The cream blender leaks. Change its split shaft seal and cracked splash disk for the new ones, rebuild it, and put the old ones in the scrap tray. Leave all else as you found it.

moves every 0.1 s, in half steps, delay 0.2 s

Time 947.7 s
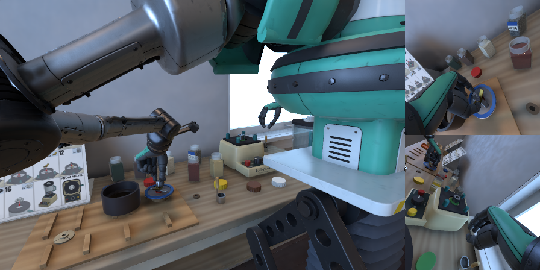C513 R573546486474596502404474506010t515535624i521559625m504560625r488560622l473562609e634453428 L460569393500600500568500427016t515475625i515431625m507457574r490460566l478461560e451509294

L503500499499446502500
L502504501499448502500
L502504501500448500500
L502504501498450499500e534544543
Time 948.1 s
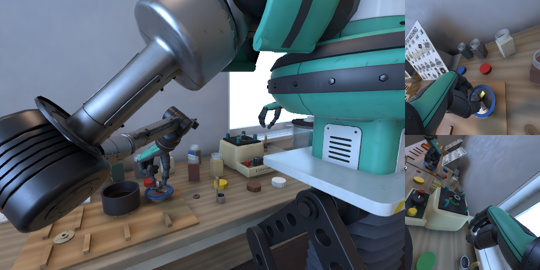C513 R573546486474596502404474506010t515535624i521559625m504560625r488560622l473562609e634453428 L460569393500600500591500458016t515475625i515431625m507457574r490460566l478461560e459522300

L501502498497458501500e527532538
L500502500499470502500e520522528
L502502501499482502500e513512516
L500502500e506506509
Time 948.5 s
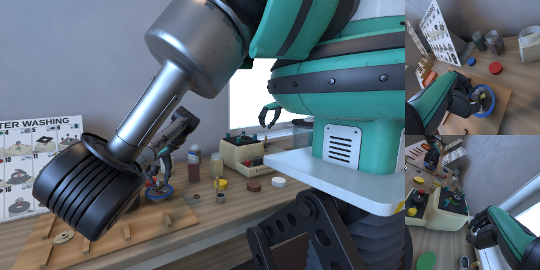C513 R573546486474596502404474506010t515535624i521559625m504560625r488560622l473562609e634453428 L460570393500600500599500488016t515475625i515431625m507457574r490460566l478461560e465529307

L500500500500498500500
hold
hold
hold
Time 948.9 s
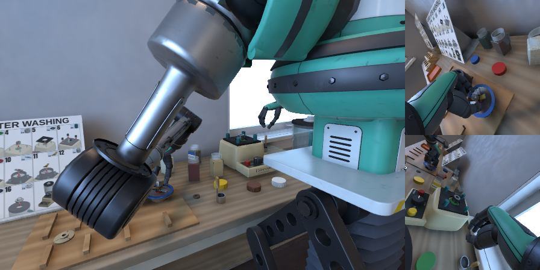C513 R573546486474596502404474506010t515535624i521559625m504560625r488560622l473562609e633453429 L460570393500600500600500494016t515475625i515431625m507457574r490460566l478461560e466530308

Lt500496499i500502500
L500500500t500494499i500504500
L498502499t500495500i500504500
Lt499497500i500504500
Lt499497500i500504500
L500500500500506500500t500496500i501505500
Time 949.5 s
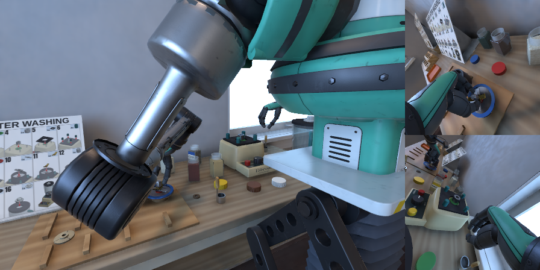C513 R573546486474596502404474506010t515535624i521559625m504560625r488560622l473562609e633453429 L460570393500600500600500494008t515469624i515435625m507457574r490460566l478461560e466530308

L500500500500514500500i500505500
L500500500500526500500t500501500i500505500
L500500500500536500500t500497499i500503499
L501500498500542500500t501491497i502508497m500499498r500500498l501500498
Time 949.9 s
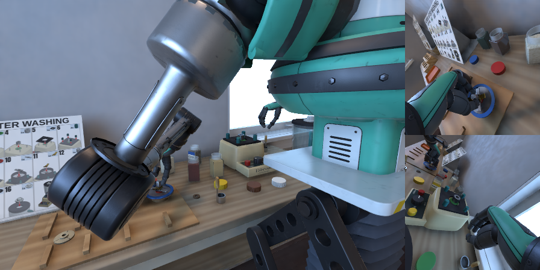C513 R573546486474596502404474506010t515535624i521559625m504560625r488560622l473562609e633453429 L460570393500600499599500488004t515467625i515439626m507457574r490460566l478461560e464528306

L501500498501544498500t501485495i502512495m500500497r500500497
L500500500501544498500i502513495m500500497r500500497l501500497
L500500500500546500500m500500497r500500497
L500500500500546500500m500500497r500500497l501500497
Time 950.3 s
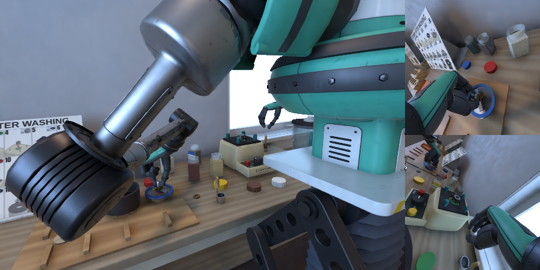C513 R573546486474596502404474506010t515535624i521559625m504560625r488560622l473562609e633453429 L460571393500600500591500460003t515466624i516440625m507457572r490460564l479461558e458521299

L500502500501546498500m500500497r500500497
L500502500501544498500m500500497r500500497l500500498
L500502500500544500500m500500497r500500497l500500498
L500502500500544500500
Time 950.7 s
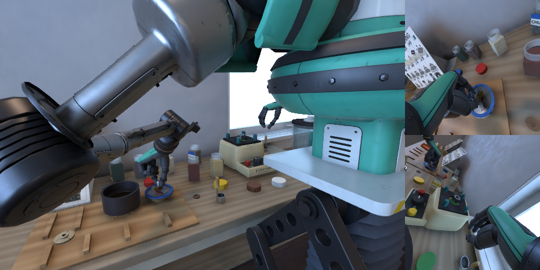C513 R573546486474596502404474506010t515535624i521559625m504560625r488560622l473562609e633453429 L460571393500600500574500433002t515466624i516441625m507456568r490460560l480461555e452510294

L498502499499546497500m500500497r500499498l500499498
L498502499499546497500
L500500500500544500500
L500500500500544500500m499499499r499499499l500499499
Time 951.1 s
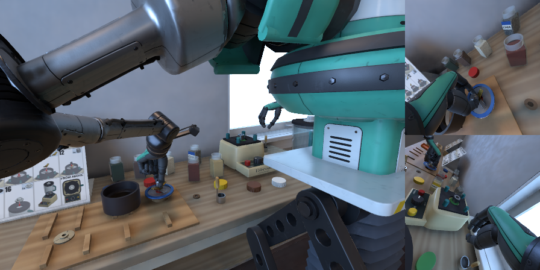C513 R573546486474596502404474506010t515535624i521559625m504560625r488560622l473562609e633453429 L460571393500600499549499413002t515466624i516441625m507456565r491460558l479460552e446498293

L500502500501546498500
L498502499501546498500
L500500500500544500500i502512496r500498499l500499500
L500500500498544499500
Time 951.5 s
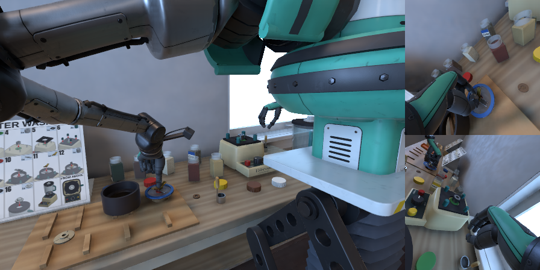C513 R573546486474596502404474506010t515535624i521559625m504560625r488560622l473562609e633453429 L461571392500600499519499402003t515466624i516441625m506455563r490459557l478459551e442488294

L500500500498544499500
L498502499501546498500
L498502499501546498500
L498500499500546500500
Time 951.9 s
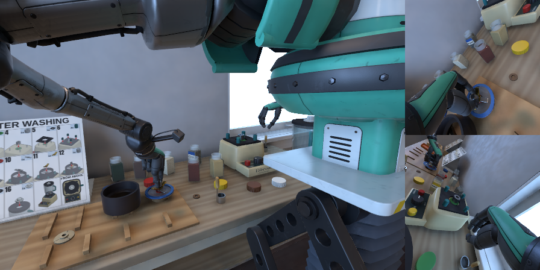C513 R573546486474596502404474506010t515535624i521559625m504560625r488560622l473562609e633453429 L460571392500600499488499401003t515466624i516441625m506455563r490457556l478458551e441484296

L500502500500546500500
L500502500500546500500
L500502500500546500500
L500500500500546500500
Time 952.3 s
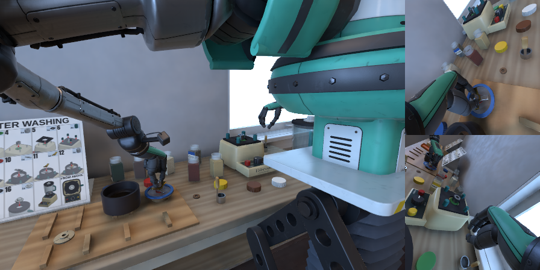C513 R573546486474596502404474506010t515535624i521559625m504560625r488560622l473562609e633453429 L460571392500600499458499409003t515466624i516441625m506455563r490457556l478458551e441487297

L500500500498546499500
L500502500498546499500
L500502500500546500500
L500502500500546500500
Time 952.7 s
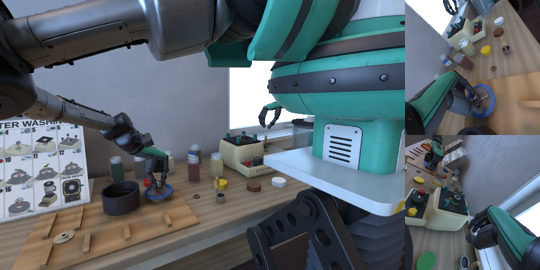C513 R573546486474596502404474506010t515535624i521559625m504560625r488560622l473562609e633453429 L460571392500600499432499427003t515466624i516441625m506455563r490457556l478458551e442495300

L500502500500546500500
L500502500498546499500
L500500500500546500500
L500502500499546502500
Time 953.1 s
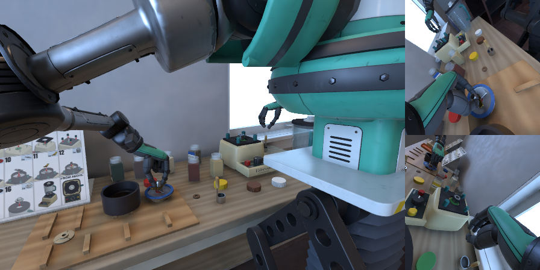C513 R573546486474596502404474506010t515535624i521559625m504560625r488560622l473562609e633453429 L460571392500600500412500452003t515466624i516441625m506455563r490457556l478458551e444502305

L500502500499544502500
L500502500497544501500
L500502500500540500500
L500500500500532500500
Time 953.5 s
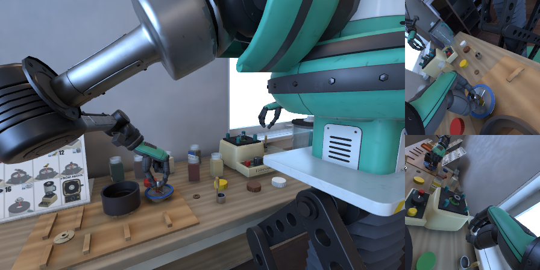C513 R573546486474596502404474506010t515535624i521559625m504560625r488560622l473562609e633453429 L460571392500600500401500486003t515466624i516441625m506455563r490457556l478458551e445507313

L500502500499520502500
L500502500499510502500
hold
hold
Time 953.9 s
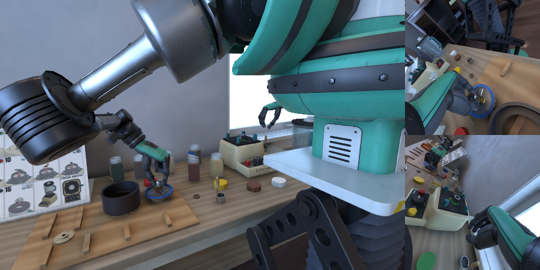C513 R573546486474596502404474506010t515535624i521559625m504560625r488560622l473562609e633453429 L460571392500600500400500502003t515466624i516441625m506455563r490457556l478458551e446508317

L500500500t500490497i501509497
Lt500497499i500503499
Lt500501500i500499500
Lt500501500i500499500
Lt500502500i500498500
Lt500502500i500498500
Lt500505500i500495500m500500502r500501501l500501501
Lt500505500i499495500m500501505r500501502l500500503
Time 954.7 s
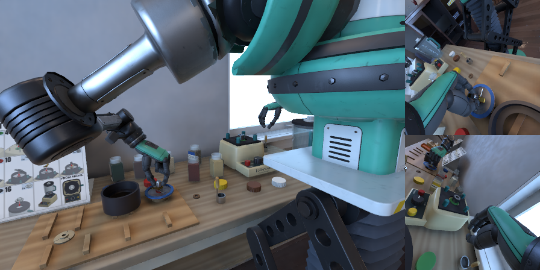C513 R573546486474596502404474506010t515535624i521559625m504560625r488560622l473562609e633453429 L460571392500600499400500502007t515469624i516438625m506455563r490457556l478458551e446508317

Lt500504500m500501504r500502506l500501504
Li500498500m500502505r500501504
L500498500t500502500m500502504l501503504
L500496500m500501504r500500502l501502503
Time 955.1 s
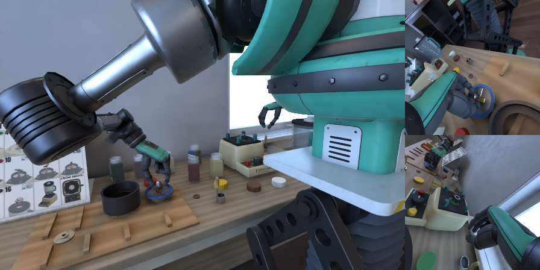C513 R573546486474596502404474506010t515535624i521559625m504560625r488560622l473562609e633453429 L460571392500600499400500502014t515473624i515433625m506457568r490459561l478459555e446508317

L500492500l501501503
L500490500500494500500m500499502r500500502
L500490500500484500500r500500502
L498494499500470500500m500499502r500500502l500500501
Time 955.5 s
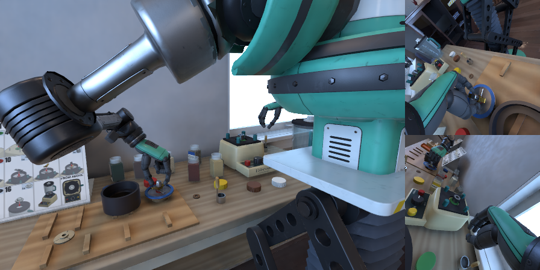C513 R573546486474596502404474506010t515535624i521559625m504560625r488560622l473562609e633453429 L460570392500600499400500500015t515475624i516432625m506458572r490459563l479461559e445508316

L498496499500458500500r500500502
L501498498500450500500
L500498500500448500500r500501501
L500500500500448500500
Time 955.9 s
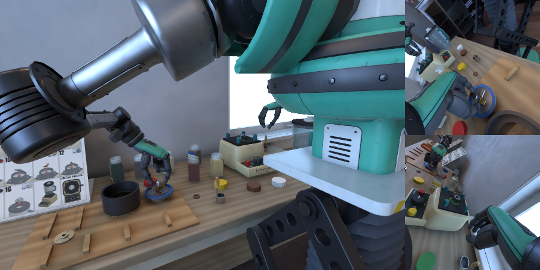C513 R573546486474596502404474506010t515535624i521559625m504560625r488560622l473562609e633453429 L460569392500600499403500475015t515475624i516432625m506457574r490459565l479461559e444505310

L500500500500446500500
L501500498502446501500
L500498500502446501500
L502500501502448501500
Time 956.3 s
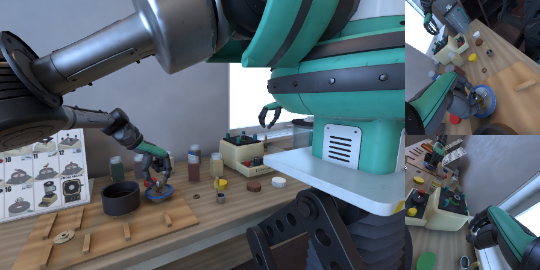C513 R573546486474596502404474506010t515535624i521559625m504560625r488560622l473562609e633453429 L460569392500600499419499441015t515475624i516432625m506457574r490460566l479461559e443498301

L502500501500448500500
L500500500500446500500
L498500499500446500500
L500500500502446501500
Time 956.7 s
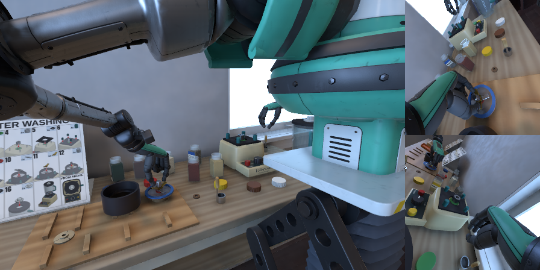C513 R573546486474596502404474506010t515535624i521559625m504560625r488560622l473562609e633453429 L460569392500600498447499415015t515475624i516432625m506457574r490460566l479461559e441489297

L503500499502446501500
L503498499500446500500
L500498500500446500500
L499498502500446500500
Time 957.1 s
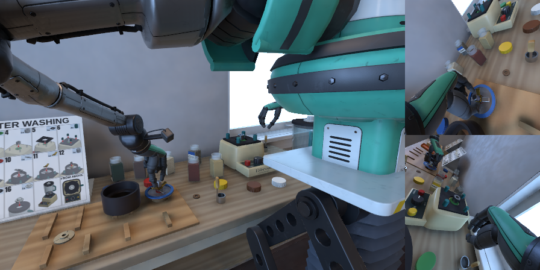C513 R573546486474596502404474506010t515535624i521559625m504560625r488560622l473562609e633453429 L461569392500600499481499402015t515475624i516432625m506457574r490460566l479461559e440482296

L498500499500446500500
L498500499502446501500
L500500500502446501500
L499498502502446501500e516556494
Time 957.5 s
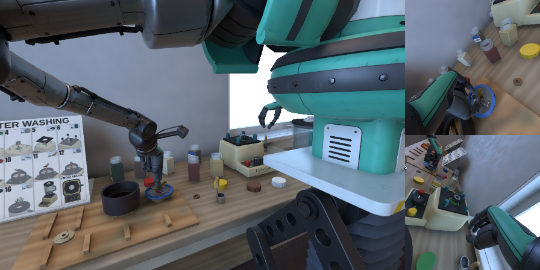C513 R573546486474596502404474506010t515535624i521559625m504560625r488560622l473562609e633453429 L460569392500600499518499402015t515475624i516432625m506457574r490460566l479461559e441485295

L499498502500446500500e521564498
L500498500499446502500e525572503
L501500498499446502500
L501502498499446502500
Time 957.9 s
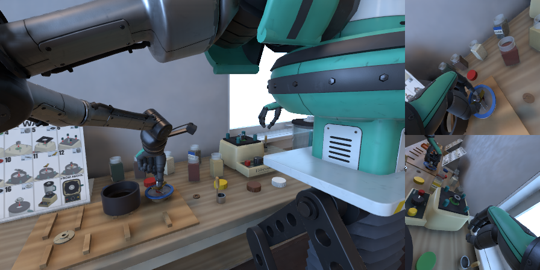C513 R573546486474596502404474506010t515535624i521559625m504560625r488560622l473562609e633453428 L460569393500600500553500415015t515475624i516432625m506457574r490460566l479461559e445497294

L500500500500446500500
L500500500500446500500
L503502499497446501500
L503502499497448501500
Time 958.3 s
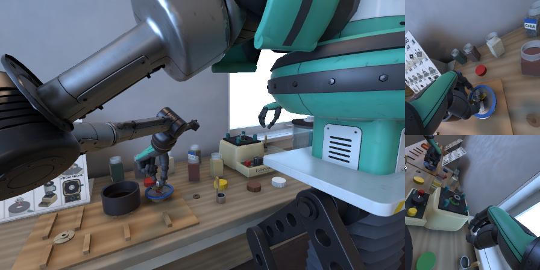C513 R573546486474596502404474506010t515535624i521559625m504560625r488560622l473562609e634453428 L460569393500600500584500445015t515475624i516432625m506457574r490460566l479461559e452512297

L502502501499448502500
L500504500499450502500
L500504500500452500500e530540540
L501502498498462499500e522526532
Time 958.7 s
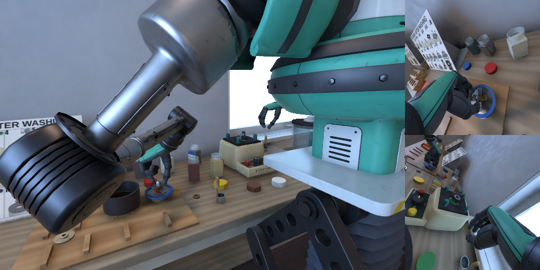C513 R573546486474596502404474506010t515535624i521559625m504560625r488560622l473562609e634453428 L460569393500600500598500479015t515475624i516432625m506457574r490460566l479461559e460524304

L503502499497476501500
L502500501499488502500
hold
L500500500
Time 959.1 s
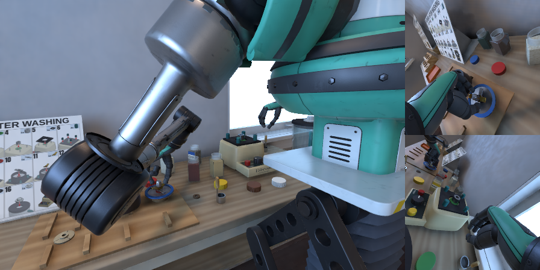C513 R573546486474596502404474506010t515535624i521559625m504560625r488560622l473562609e633453429 L460570393500600499600500494015t515475624i516432625m506457574r490460566l479461559e464528309

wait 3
L500500500t500497500i499503500
L500502500
L500504500i500504500
Lt500497500i500504500
L500500500500504500500i501504500
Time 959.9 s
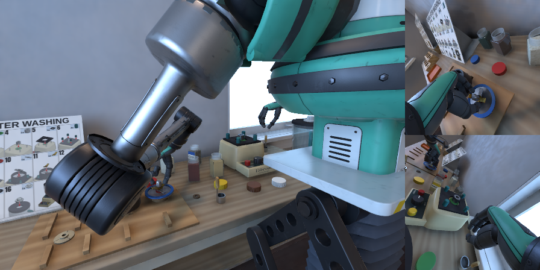C513 R573546486474596502404474506010t515535624i521559625m504560625r488560622l473562609e633453429 L460570393500600499600500494012t515472624i515434625m506457574r490460566l479461559e464529309

L500500500500510500500t500497500i500504500
L500500500500518500500i500504500
L501500498501530498500t500497500i500505500
L501500498501540498500t500497501i500499500
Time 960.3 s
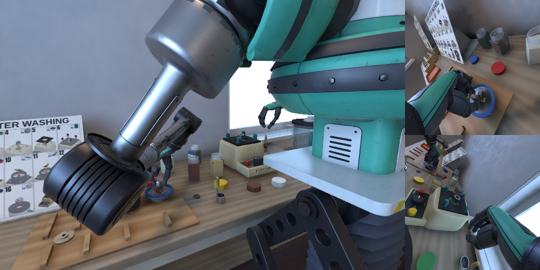C513 R573546486474596502404474506010t515535624i521559625m504560625r488560622l473562609e633453429 L460571393500600499599500490007t515469624i515438625m506457574r490460566l479461559e463527308

L500500500500544500500t500502501i500501500
L500500500500544500500t500497499i501507498r500500499
L500500500500544500500t500491497i502513496m500500497r500500497l500500498
L500500500501546498500t501487496i503515495l501500497
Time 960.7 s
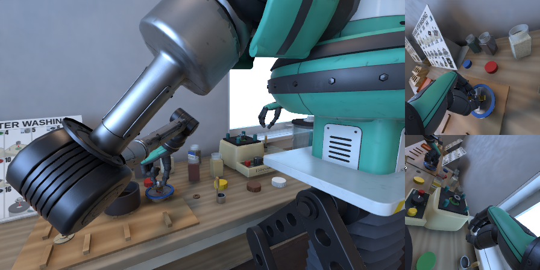C513 R573546486474596502404474506010t515535624i521559625m504560625r488560622l473562609e633453429 L461571393500600499593500463006t515469625i515439626m506457574r490460566l479461559e457520301

L498500499501546498500i502513495m500500497r500500497
L501500498500546500500t500486495i502513495m500500497r500500497l501499497
L501500498500544500500m500500497r500500497
L500500500501544498500t500489497i502511497m500500497r500500497l500500498
